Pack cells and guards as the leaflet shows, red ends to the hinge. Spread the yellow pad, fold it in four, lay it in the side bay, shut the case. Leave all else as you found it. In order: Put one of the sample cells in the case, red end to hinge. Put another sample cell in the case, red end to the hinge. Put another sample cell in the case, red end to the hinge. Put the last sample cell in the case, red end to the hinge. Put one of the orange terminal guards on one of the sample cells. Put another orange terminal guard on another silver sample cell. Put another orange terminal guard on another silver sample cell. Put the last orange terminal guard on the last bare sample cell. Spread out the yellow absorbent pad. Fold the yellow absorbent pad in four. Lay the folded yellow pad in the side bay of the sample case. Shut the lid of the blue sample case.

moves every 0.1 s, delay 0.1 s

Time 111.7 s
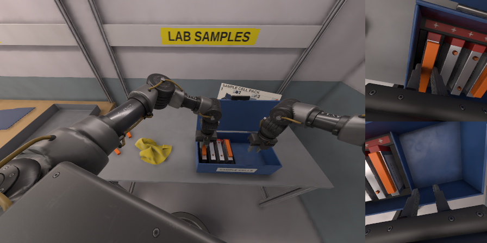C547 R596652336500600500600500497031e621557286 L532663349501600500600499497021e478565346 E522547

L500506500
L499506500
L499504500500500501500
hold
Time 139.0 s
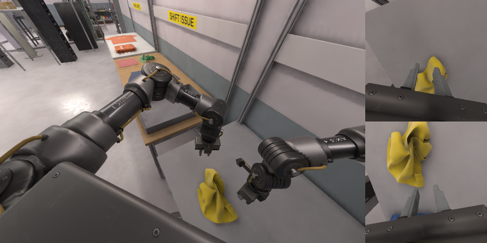C547 R564650283499600500579501562031e618553288 L528650329500600500600500497031e476556348 E522547

hold
hold
hold
hold
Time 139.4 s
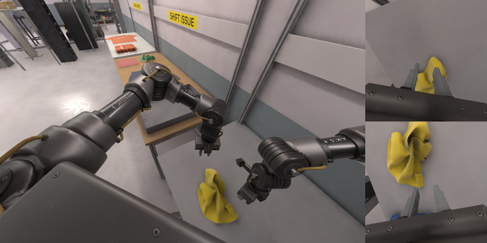C547 R564650283499600500579501562031e618553288 L529650329500600500600500497031e476556347 E522547

R501501497500490500517 L499500495500502500517
R502502495500478500500 L497501491500505500500
R503503493500467500500 L496502485500509500500
R503504491500460500500 L496502479500512500500
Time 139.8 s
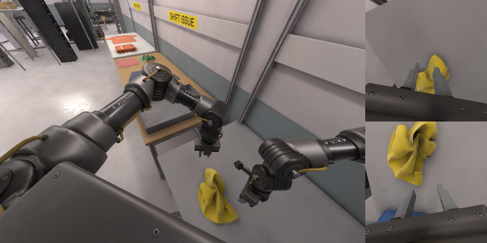C547 R564650281499600499563501577048e618554288 L528650326500600500600500492031e477556347 E522547

R503504490500458500500 L495503472500515500500
R502503489500457500500e501504500 L494504468500518500500
R502502489501456500500e501503500 L493504467500519500500
R501503490501457500500 L493505468500519500500
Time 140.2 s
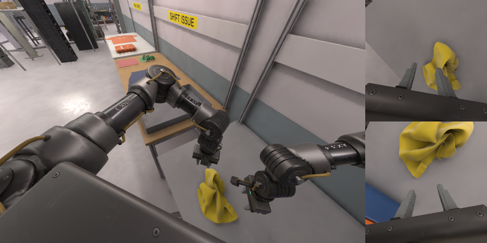C547 R565652277500600499505501600048e619557287 L525651314500600500595500468048e480557346 E522547

R501503489500457500500 L493509467500519500500
R501503489500457500500 L495513469500517500500
R500503490500456500500e497503502 L496519474500514500500
R499506490500456500500e492500505 L496524480500512500500
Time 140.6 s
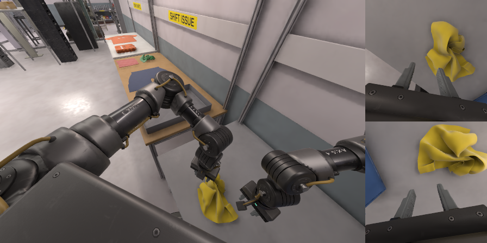C547 R566653272500600500444500583048e620560287 L523656301500600500583500445048e486561343 E522547

R499517490500458500500e495513502 L496525488500508500500
R499529490500462500500 L496523493500504500500
R499533494500476500500 L498517498
R500531497500489500500 L500512499
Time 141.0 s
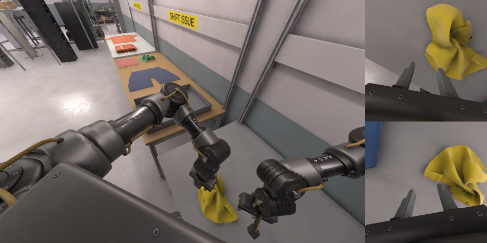C547 R566662268500600499408500538048e619566287 L522666296500600500577500436048e490570340 E522547

R500519499 L500506500
R500507500501499500500
R499500500
hold
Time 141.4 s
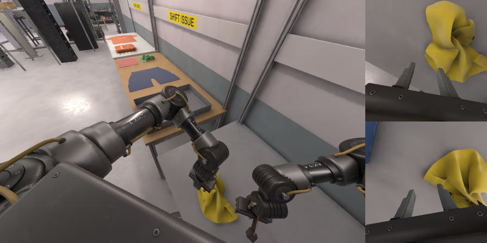C547 R566669268500600500406500533048e619575285 L522668296500600500577500436048e489573339 E522547

R500501500 L500502500
R501511501500498502500 L501511501498500499500
R501522501501496503500 L501523501497500497500
R502532500501495504500 L501533502497500496500
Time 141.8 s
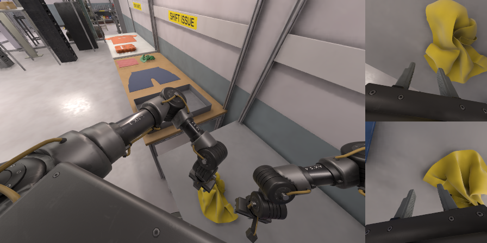C547 R566672268499600500405499531048e621577283 L522672296501600498577498437048e488574340 E522547

R502536499501494504500 L502537502497501497500
R502532499e511526480 L501533501498500498500
R500524500501499501500e504519489 L502524499
R499516500e501513493 L501516500500500499500
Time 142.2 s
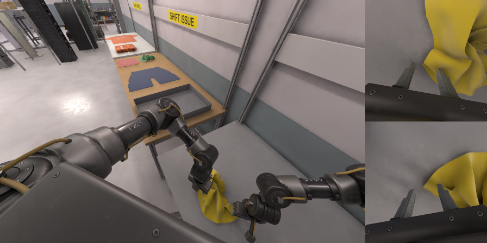C547 R566684268494600501403494525048e626587273 L522685297505600495577493436048e482585339 E522547

R499509500501500500490e500507496 L500509500500500499490
R497505500 L501504498
R495502501500500500481 L503501497500500500481
R493501502 L505501495
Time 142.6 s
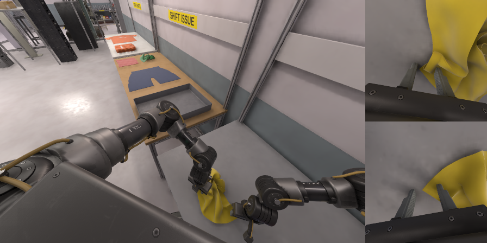C547 R566688268494600501403494525038e626591271 L523688296505600495577493436032e482588338 E522547

R495500502500500501488 L504500496500500500490
R495501502 L505500495
R494501501500500500491 L504501496500500500490
R493501501 L504501496
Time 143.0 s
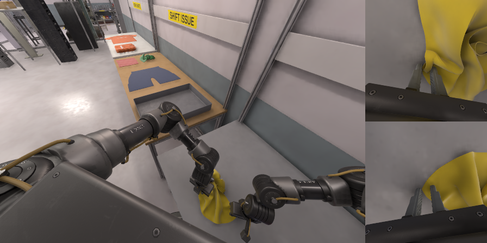C547 R563688269494600501403494525012e624592273 L525688295506600495577493436012e483589337 E522547

R494501502500500500495 L503501497500500500495
R494501502500500500495 L504502497
R496502501 L504502497
R498502501
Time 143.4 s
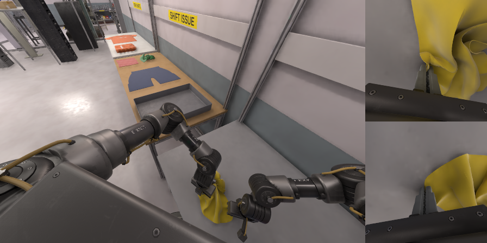C547 R561688269494600501403494525002e622593275 L527688293506600495577492436003e485589336 E522547

R499502500
L500502500500500500490
hold
hold
R504491505500506500500 L499491505500493501500
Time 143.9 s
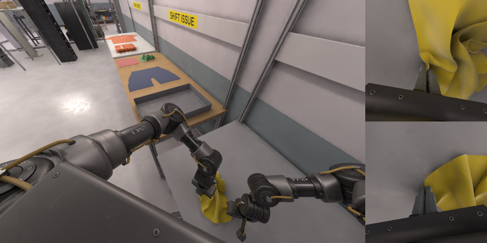C547 R560688270494600501403494525002e621593275 L527688293506600495577492436003e486589336 E522547

R507478511499514499500 L498477511501485501500
R512462518499523498500 L497460519501475502500
R514451522499529498500e504452516 L496449524501468503500e495461516
R516447526498531498500 L497446529501465503500e497450515
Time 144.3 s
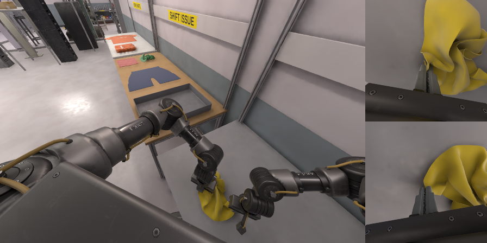C547 R563679274495600502410495543002e622585278 L526678297505600497589494454003e484583339 E522547

R518447530498531498500 L499447532501465503500e496446513
R521451535499529498500 L504451536500467503500e490452512
R524455540500527500500 L510456540499470500500e487454510
R525461544504524503500 L516463544501474495500
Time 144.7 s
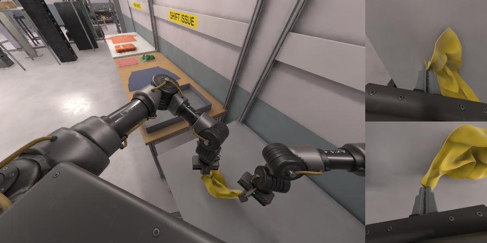C547 R571656287499600502438498578002e626562281 L526656311502600500600498503003e481562345 E522547

R526466548509521505500 L520466547503477490500e479469508
R529471549511518505500 L522471549504479488500e479477507
R530474549511516504500 L523475550504482489500e484489505
R530475551511516503500 L524477552505483490500e488497504
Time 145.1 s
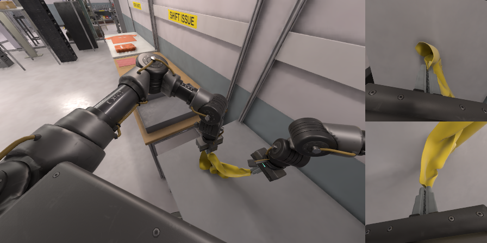C547 R582641307495599513466486593002e635550272 L534641331513599505592486538003e473548348 E522547

R530476553512516502500 L523477554506482490500
R531476553512516501500 L522476553507482490500
R530475552511515500500 L521475551507483491500
R531474552511515500500e496491504 L520475551508483492500
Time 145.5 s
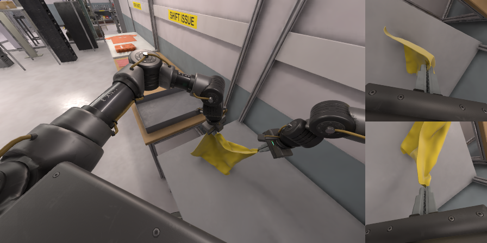C547 R595631329496595530490470595002e639546267 L544631353524595517576470558003e470546349 E522547

R530474552511516499500e492491509 L519475552509482492500
R532475553512516498500e490494512 L520475553510482493500
R532477553512515498500e488497515 L522476552510483493500
R532477552511515497500e485495516 L523476551510483494500
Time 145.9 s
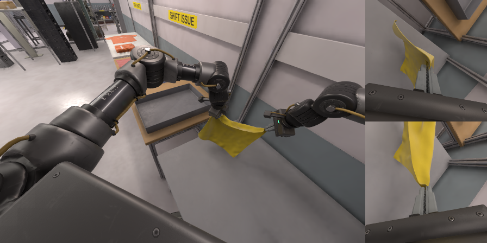C547 R609620352505589544511455589002e636543271 L552620376528589535555455571003e474543347 E522547

R530478548510515497500 L522477550510483495500
R523481539509513497500 L518480541509486496500
R516487527506509497500 L512486528507491497500
R508493514504504498500 L506492514504495499500
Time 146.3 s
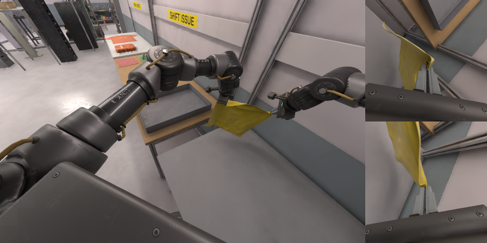C547 R621611372518582554527443577002e629542278 L560611396524582552533443575003e487542341 E522547

R502498504502501499500 L502497504
R500500499
hold
hold
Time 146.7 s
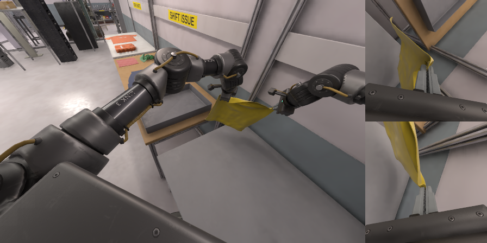C547 R623609376521580556529440574002e627542279 L562608400522580556530440574003e491543339 E522547

hold
R499500501
R499500501
hold
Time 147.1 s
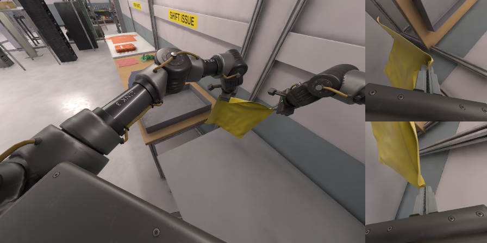C547 R623609376522580556529440574002e627542279 L562609400522580556530440574003e491543339 E522547

hold
hold
hold
hold
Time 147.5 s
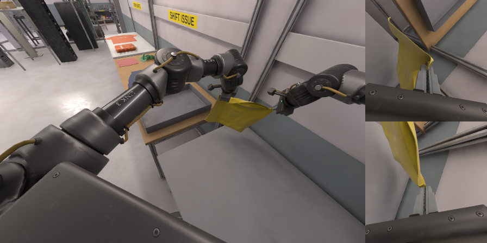C547 R623609376522580556529440574002e627542280 L562609400522580556530440574003e491543339 E522547

hold
hold
hold
hold
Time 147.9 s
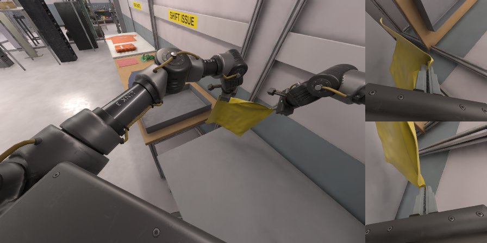C547 R623609376522580556529440574002e627542280 L562609400522580556530440574003e491543339 E522547

hold
hold
hold
hold
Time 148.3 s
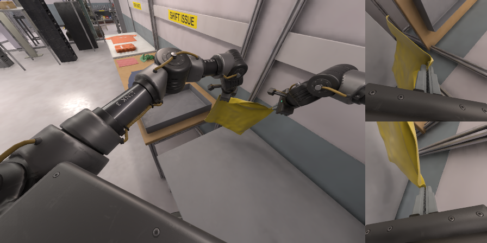C547 R623609376522580556529440574002e627542280 L562609400522580556530440574003e491543339 E522547

hold
hold
hold
hold
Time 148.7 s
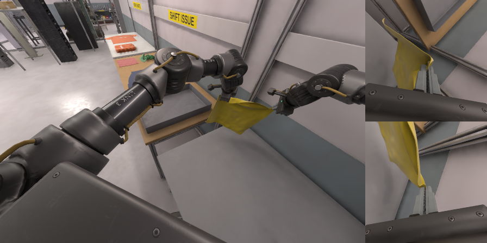C547 R623609376522580556529440574002e627542280 L562609400522580556530440574003e491543339 E522547

hold
hold
hold
hold
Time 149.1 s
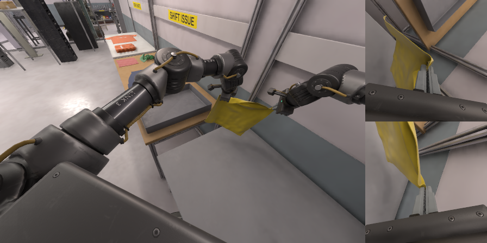C547 R623609376522580556529440574002e627542280 L562609400522580556530440574003e491543339 E522547

hold
hold
hold
hold
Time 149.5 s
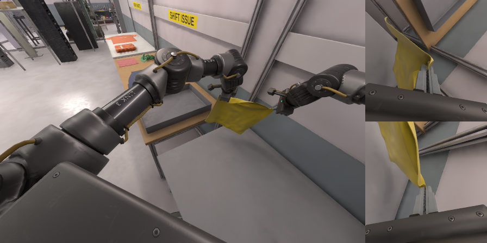C547 R623609376522580556529440574002e627542280 L562609400522580556530440574003e491543339 E522547

hold
hold
hold
hold
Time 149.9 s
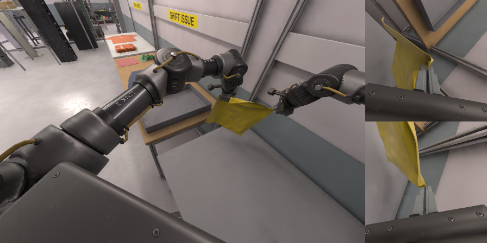C547 R623609376522580556529440574002e627542280 L562609400522580556530440574003e491543339 E522547

hold
hold
hold
hold
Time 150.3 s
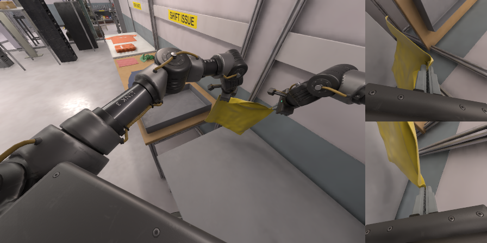C547 R623609376522580556529440574002e627542280 L562609400522580556530440574003e491543339 E522547

hold
hold
hold
hold
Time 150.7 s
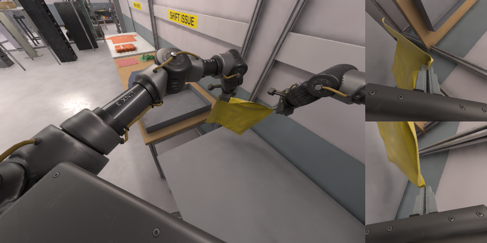C547 R623609376522580556529440574002e627542280 L562609400522580556530440574003e491543339 E522547

E494500
E473500
E443500
E416500
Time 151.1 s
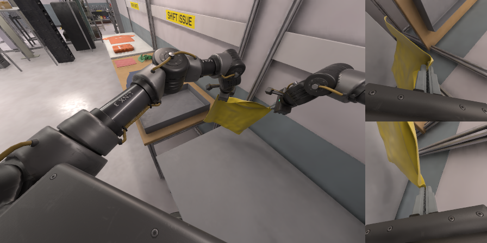C547 R618609380520580557527440575002e625542284 L557609402520580556527440575003e488543339 E520547

E406500
E419500
E448500
hold
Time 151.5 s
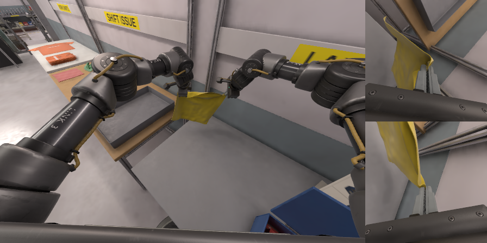C547 R559609412499580560499440580002e599542324 L493609411499580560499440580003e451543327 E499547

hold
hold
hold
hold
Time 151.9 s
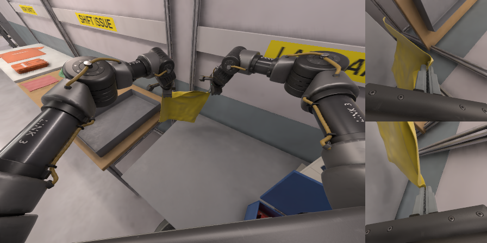C547 R542609416493580560492440579002e590542333 L477609410494580560492440580003e442543323 E494547

hold
hold
R502508488498500499500 L500507488498500499500
R504517475495500499500 L500516474495500499500
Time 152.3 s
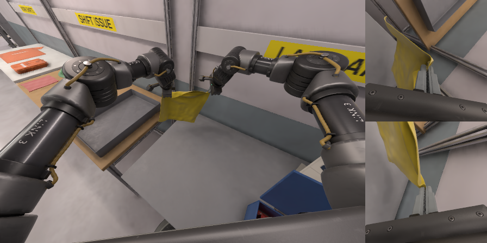C547 R542609416493580560492440579002e590542333 L477609410494580560492440580003e442543323 E494547

R508526459491500499500 L499525459492500499500e479504502
R510532448488500499500 L500532447489500499500e478507501
R510537443488500499500e519510494 L501537441488500499500e479513501
R508539441489501499500e518512494 L503539439488500499500e484517501
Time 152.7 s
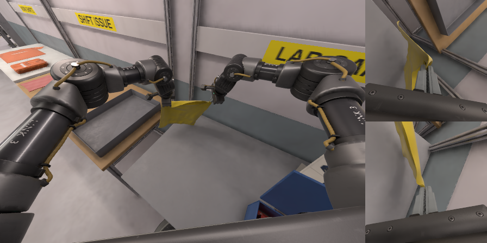C547 R545619400495586550491450586002e597545331 L477618394496586551491449585003e434544323 E494547

R507539442490500499500e515515495 L504538442489500499500e491512501
R506540442490500499500e513518495 L504539443490500500500e494512500
R506540443490500499500e511520496 L504540443490499500500e499513500
R507540444491500499500e510521496 L505542443490499499500e501513501
